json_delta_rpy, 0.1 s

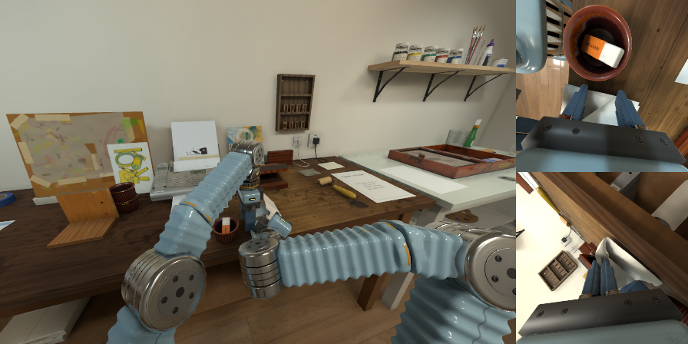R 435 -198 53, 81 -47 -35, -1 59 -81, 6. L 496 -124 29, 0 3 -100, 100 2 0, 51. Camera 61 -28 389, 88 -26 -40, -29 -96 0

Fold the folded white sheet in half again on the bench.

{"right": {"position": {"x": -0.2, "y": 0.6, "z": -1.3}, "rotation": {"roll": -0.7, "pitch": 0.1, "yaw": 0.0}, "grip": 0.04}, "left": {"position": {"x": 0.3, "y": 0.2, "z": -5.9}}}
